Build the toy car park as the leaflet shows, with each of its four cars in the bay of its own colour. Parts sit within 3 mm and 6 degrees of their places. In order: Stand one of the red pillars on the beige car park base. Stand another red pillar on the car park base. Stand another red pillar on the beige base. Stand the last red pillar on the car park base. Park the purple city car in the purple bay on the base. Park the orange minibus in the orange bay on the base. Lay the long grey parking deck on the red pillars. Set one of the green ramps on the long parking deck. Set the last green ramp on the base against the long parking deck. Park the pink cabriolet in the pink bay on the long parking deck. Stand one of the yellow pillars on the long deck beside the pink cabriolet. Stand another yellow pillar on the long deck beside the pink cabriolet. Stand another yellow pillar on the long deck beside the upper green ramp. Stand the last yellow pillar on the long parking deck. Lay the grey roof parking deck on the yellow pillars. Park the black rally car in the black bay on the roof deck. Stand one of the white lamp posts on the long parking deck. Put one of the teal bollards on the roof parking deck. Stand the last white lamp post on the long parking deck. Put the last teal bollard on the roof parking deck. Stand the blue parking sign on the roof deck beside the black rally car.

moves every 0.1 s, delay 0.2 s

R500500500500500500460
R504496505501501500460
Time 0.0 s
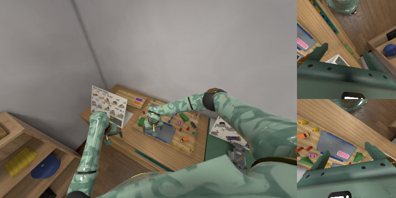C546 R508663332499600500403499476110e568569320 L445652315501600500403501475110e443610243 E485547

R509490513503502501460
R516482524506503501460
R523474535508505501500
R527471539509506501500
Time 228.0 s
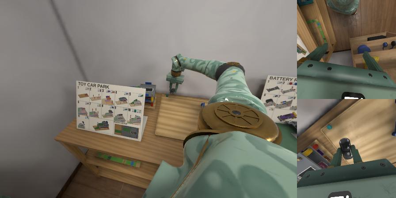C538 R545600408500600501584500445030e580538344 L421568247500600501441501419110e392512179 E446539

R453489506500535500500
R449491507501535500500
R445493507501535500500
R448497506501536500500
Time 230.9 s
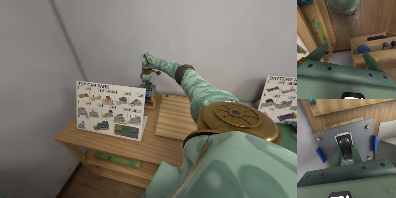C538 R498599413498600499485499401030e542545356 L421568247500600501441501419110e393512179 E446539

hold
hold
hold
hold
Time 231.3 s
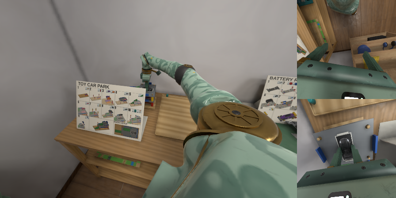C538 R498599413498600500485499401030e542545356 L421568247500600501441501419110e393512179 E446539

R500500500500500500510
hold
hold
hold
R500499499
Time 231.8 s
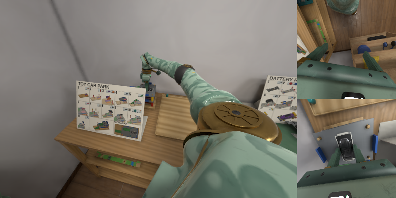C538 R497599413498600499485499401040e542545356 L421568247500600501441501419110e393512179 E446539

R503489499
R507478501500501501494
R522478504501507503500
R539486508502515505500
R541494508502515506500
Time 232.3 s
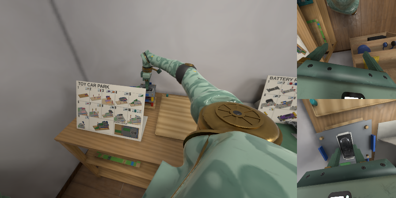C538 R499594414498600500484499401033e544543356 L421568247500600501441501419110e393512179 E446539

R531499506501511505500
R517500503501506502500
R506500501
hold
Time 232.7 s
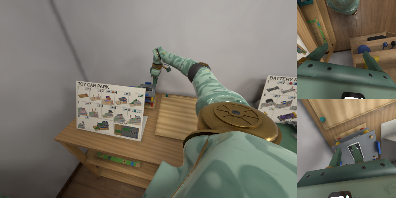C538 R513591417490599503466500406034e557542353 L421568247500600501441501419110e392512179 E446539

hold
hold
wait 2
Re500492501
hold
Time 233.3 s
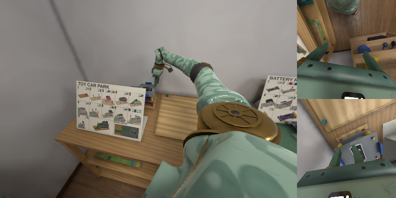C538 R515591417490599504464500407034e559542353 L421568247500600501441501419110e393512179 E446539

Re501491500
R501501499e501490500
Re500490501
hold
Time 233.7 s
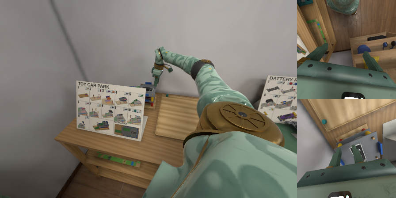C538 R515591417490599504464500407034e559539353 L421568247500600501441501419110e393512179 E446539

Re499492501
Re499487500
hold
hold
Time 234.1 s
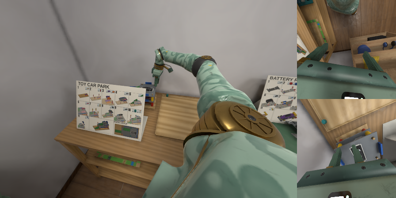C538 R515592417490599504464500407034e559535353 L421568247500600501441501419110e393512179 E446539

hold
hold
hold
B499499499
B493496495
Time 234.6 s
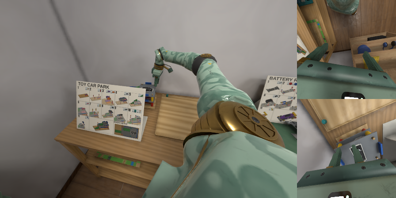C538 R515592417490599504464500407034e559533353 L421569247500600501441501419110e392513179 E446539

B485492489
B477487483
B469483477
B463480473
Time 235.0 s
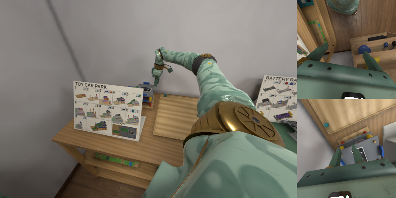C538 R516592417491599504464501407034e560533353 L421569247501600501441501419110e393513179 E446539

B459479470
B456477469
B456477469
B459478470
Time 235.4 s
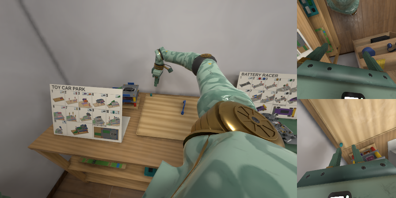C538 R515592417490599504464500407034e559533353 L421569247500600501441501419110e393513179 E446539

B463480473
B469483478
B476487483
B485492488
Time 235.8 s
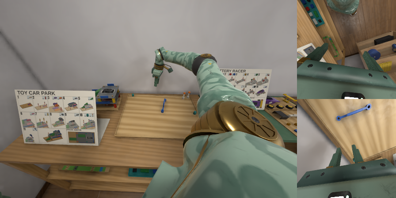C538 R515592417490599504464500407034e558533353 L421569247500600501441501419110e392513179 E446539

B493497495
hold
hold
hold
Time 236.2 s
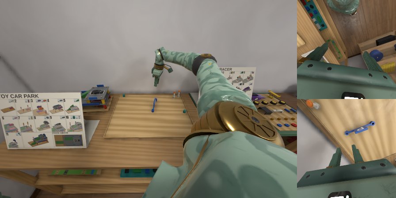C538 R515592417490599504464500407034e558533353 L421568247500600501441500419110e392513179 E446539

hold
R510503502501503501500
R521506504501508503500
R534511508502512505500
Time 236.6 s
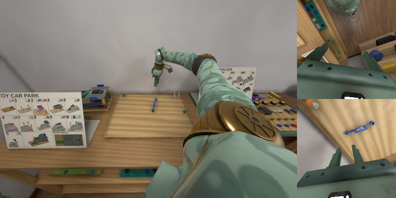C538 R515592417490599504464500407034e558533353 L421569247500600501441501419110e392513179 E446539

R544514511503515505500
R550516512503517505500
R552516512504518506500
R552516513505518506500
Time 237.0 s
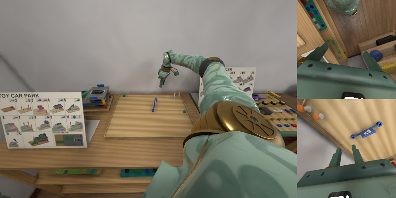C538 R529596421486599509449500414034e567536350 L421569247500600501441501419110e392513179 E446539

R553516513505517505500
R551515512505517504500
R546514511505516503500
R536511509504512503500
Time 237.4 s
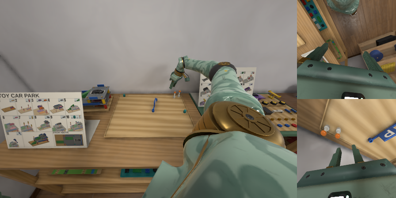C538 R551604426481596519428500431034e577539346 L421569247500600501441501419110e392513179 E446539

R524507506503508502500
R512503503502505501500
hold
hold
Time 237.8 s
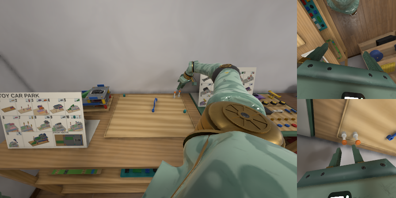C538 R567609430481594528416499446034e579541344 L421569247500600501441501419110e392513179 E446539

hold
R499507499
R498514498500500501500
R498515498
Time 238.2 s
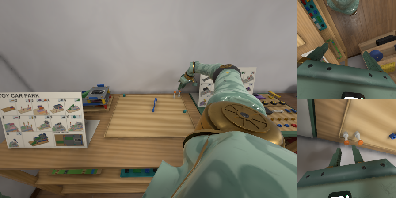C538 R568609431481594529415500447034e580541344 L421569247500600501441501419110e392513179 E446539

R499512499
R500508499
R501506499
R500504499
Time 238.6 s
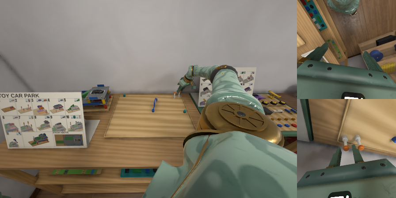C538 R567616430481594529415499447034e578542345 L421569247500600501441501419110e392513179 E446539

R500502500
hold
hold
hold
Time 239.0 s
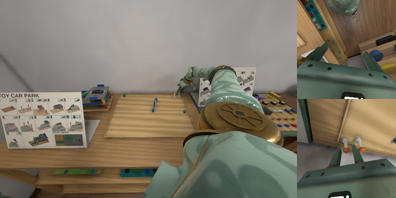C538 R567617430481594529415499447034e577542346 L421569247500600501441501419110e392513179 E446539

R500499499500500501466
hold
R501500500
hold
hold
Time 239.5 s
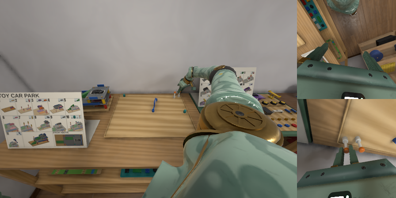C538 R567617430480594529415498447017e577542346 L421569247500600501441501419110e392513179 E446539

hold
R500489500
R499476500
R497461498
R495450498500499500500
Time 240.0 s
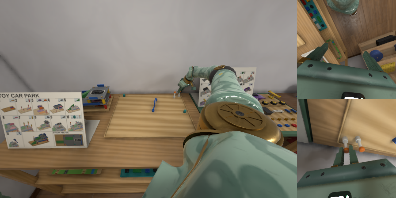C538 R567616430480594529415498447017e578542345 L421569247500600501441501419110e392513179 E446539

R485447496500498499500
R474450492501496499500
R466456490501495499500
R464463489500495499500
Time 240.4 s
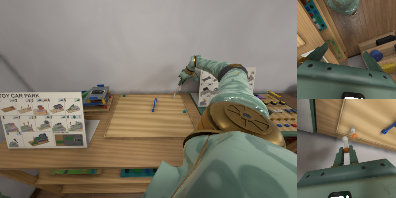C538 R564596429480594529416499446017e584539341 L421569247500600501441501419110e392513179 E446539

R469473491500496499500
R478482494500497500500
R489491497
R496497498499499500500
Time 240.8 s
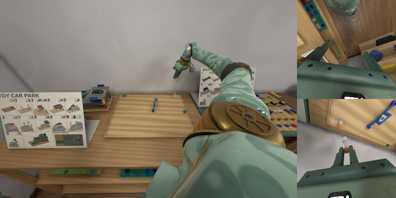C538 R551580425480594529420501440017e585537341 L421569247500600501441501419110e392513179 E446539

hold
hold
hold
hold
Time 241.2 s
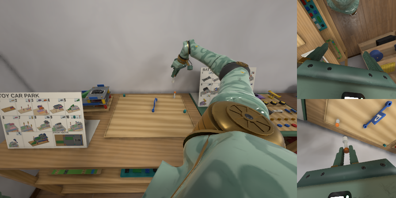C538 R547578424479594528421501439017e584537341 L421569247500600501441501419110e392513179 E446539

R501500500
hold
hold
R501499499
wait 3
B502501501
B505503502
B507504503
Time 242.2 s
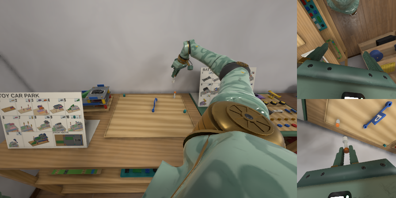C538 R548578424479594528421500439017e584537341 L421569247500600501441501419110e392513179 E446539

B510505504
B512507505
B514509506
B517510507
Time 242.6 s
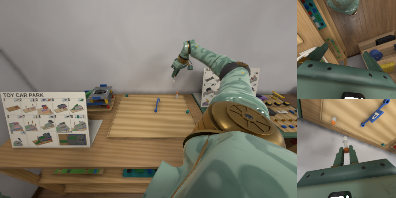C538 R548578424479594528421500439017e585537341 L421569247500600501441501419110e393513180 E446539

B519510508
B521511509
B522513509
B524514510
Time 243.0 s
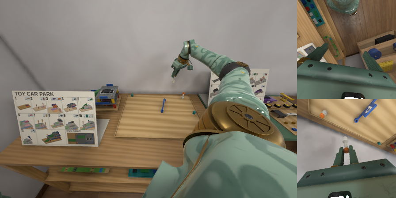C538 R548578424479594528421501439017e586537341 L421569247500600501441501419110e394513180 E446539

B526515511
B527516511
B527516511
B528516512
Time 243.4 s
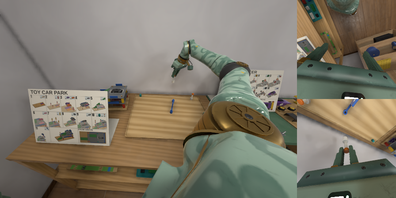C538 R548578424479594528421501439017e586537341 L421569247500600501441501419110e394513180 E446539

B529517512
B530517512
B530517513
B529517513
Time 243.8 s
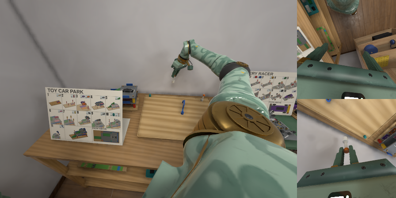C538 R548578424479594528421500439017e586537341 L421569247500600501441501419110e394513180 E446539

B529517512
B529517512
B528516512
B527516511
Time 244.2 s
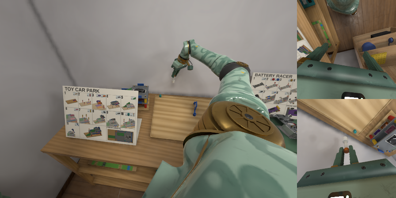C538 R548578424479594528421501439017e586537341 L421569247500600501441501419110e394513180 E446539

B526515511
B525514511
B524513510
B522513509
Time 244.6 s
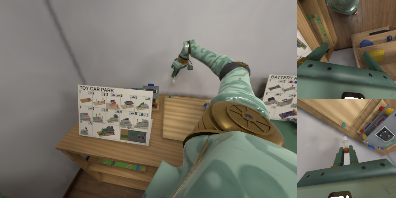C538 R548578424479594528421501439017e586537341 L421569247500600501441501419110e394513180 E446539

B520512508
B518510507
B515509507
B513508506
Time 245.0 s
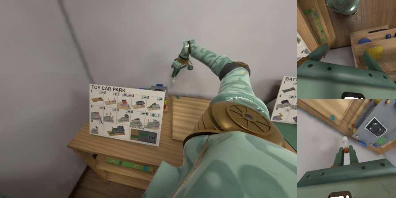C538 R548578424479594528421501439017e585537341 L421569247500600501441501419110e394513180 E446539

B511506504
B509505503
B506504503
B504502502
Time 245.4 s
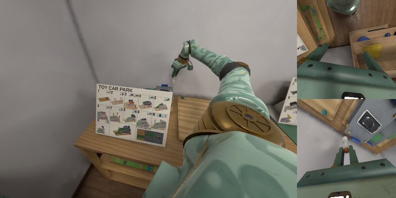C538 R548578424479594528421501439017e585537341 L421569247500600501441501419110e393513180 E446539

hold
hold
hold
hold
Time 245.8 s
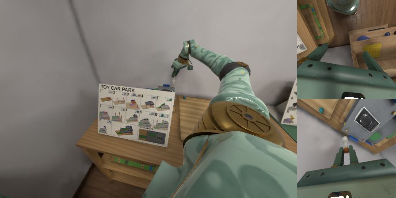C538 R548578424479594528421501439017e584537341 L421569247500600501441501419110e392513179 E446539

hold
hold
R488500498500498500500
R473499497500496500500
R457500497500494500500
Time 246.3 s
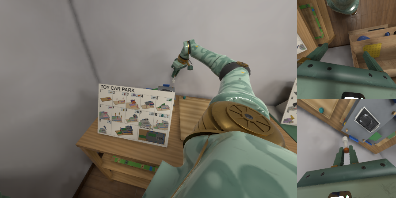C538 R547578424479594528421500439017e584537341 L421569247500600501441501419110e392513179 E446539

R445502497500492501500
R439506498500491501500
R438509501500491500500
R440514505500492500500
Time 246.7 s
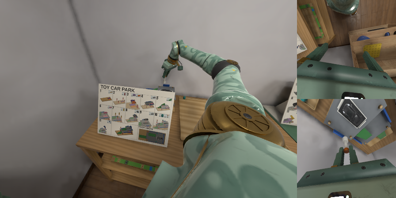C538 R527579423476594525428500431017e578537345 L421569247500600501441501419110e392513179 E446539

R441518509500492500500
R445521512500491500500
R452523512500492500500
R467523509501495500500
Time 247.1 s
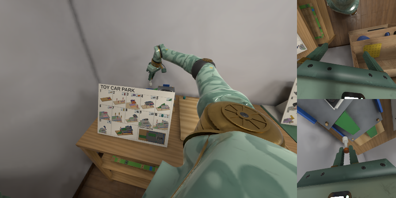C538 R501585426474594521437500422017e559538353 L421569247500600501441501419110e392513179 E446539

R483520505
R495511502
hold
hold
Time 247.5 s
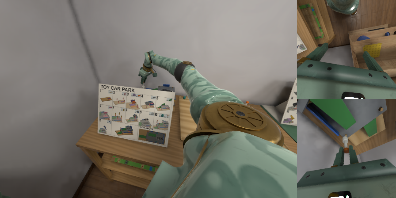C538 R489595429472594520442500419017e542541356 L421569247500600501441501419110e393513179 E446539

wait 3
R500499500
hold
hold
R500499500
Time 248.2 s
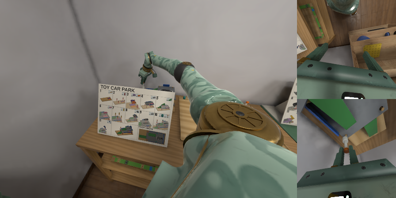C538 R488595429472594520442500419017e541542356 L421569247500600501441501419110e392513179 E446539

hold
hold
R500501500499500500500
R500503499499500501500
R500505498499500501500
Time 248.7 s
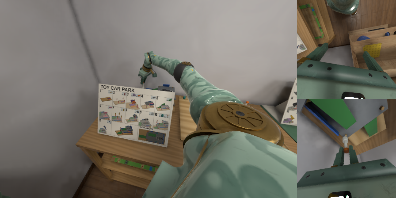C538 R488595429472594520442500419017e541542356 L421569247500600501441501419110e392513179 E446539

R500505499498500501500
R500504499
R500503499
R500502499
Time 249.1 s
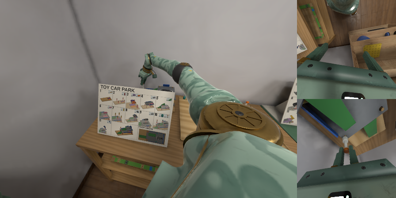C538 R488597429471594517442497419017e539543356 L421569247500600501441501419110e392513179 E446539

R501502500
R500502500
R500502499
R500503499
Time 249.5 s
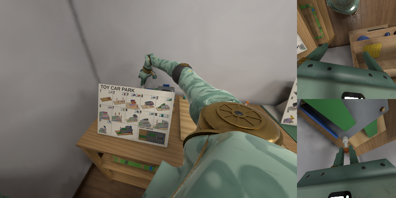C538 R488598429471594517442497419017e539543356 L421569247500600501441501419110e392513179 E446539

R501504500
R500504500
hold
hold
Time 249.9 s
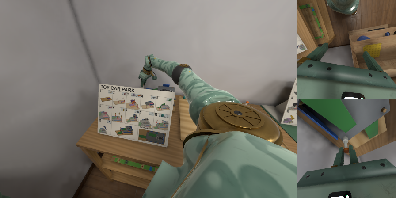C538 R488600429471594517442497419017e539544356 L421569247500600501441501419110e392513179 E446539

hold
R501499500500500500510
hold
hold
hold
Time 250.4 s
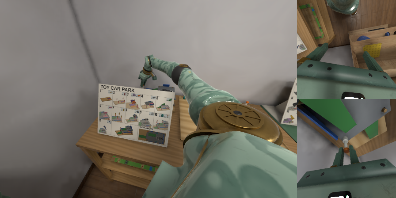C538 R488601429471594517442497419027e539544356 L421569247500600501441501419110e392513179 E446539

R501495499
R503485499
R511476497500501500500
R529476491501505500500
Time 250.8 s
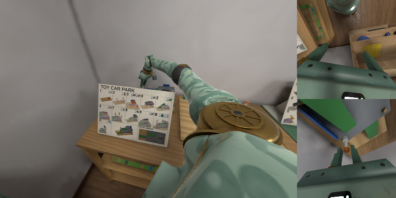C538 R488600429471594517442497419027e539544356 L421569247500600501441501419110e392513179 E446539

R546481486502508500510
R557489485501510499500
R560495486500510499500
R561498488500510500500
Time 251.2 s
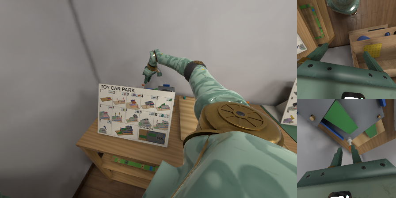C538 R500591426473594521437499423037e556540354 L421569247500600501441501419110e392513179 E446539

R562498490500510500500
R563498493500510500500
R562501497499510500500
R561505500499510500500e525500483
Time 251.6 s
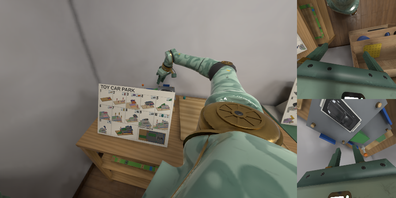C538 R526589421477594526426500433037e578538345 L421569247500600501441501419110e392513179 E446539

R559512503500510500500e520503485
R557521505500509500500
R553528506500508499500
R548532507500508499500
